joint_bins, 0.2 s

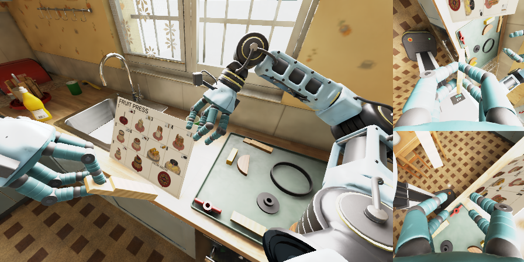R joints 83 81 -58 116 -51 89 -122, 382 -229 1240, 1 60 -80, 96 -22 -15, 39, tips 19 -28 131, 19 28 131, -19 28 131, -19 -28 131. L joints 112 42 -83 110 -46 77 -16, 352 14 1273, -19 -53 -83, 9 -85 52, 0, tips 19 4 129, 19 -5 130, -19 -8 130, -19 12 131. Torso joints 796. Base. Head -34 40. Camera 125 -49 1506, 64 -43 -64, -56 -83 0

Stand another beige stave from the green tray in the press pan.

121 130 122 104 108 141 122 90 128 128 128 128 128 128 128 128 128 128 128 128 127 149 113 148 117 136 143 0 128 128 128 128 128 128 128 128 128 128 128 128 128 128 128 128 128 128
